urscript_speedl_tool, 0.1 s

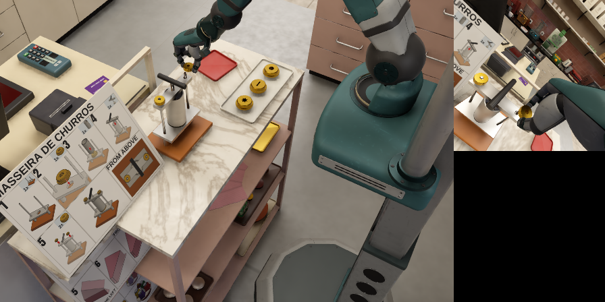R -107 889 1004, -1 100 0, -85 -1 53, 12, tips 15 28 124, 15 65 126, 7 44 63. Base. Camera 1135, 0 78 62, 100 0 0

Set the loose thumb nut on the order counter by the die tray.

speedl(in_tool([-0.042, -0.128, 0.015, -0.01, -0.01, 0.07]), a=5)
rq_move(255)
set_thumb([0.000, 0.000, 0.000])
set_index([0.000, 0.000, 0.000])
set_middle([0.000, 0.000, 0.000])
set_base([0.000, 0.000, 0.00])
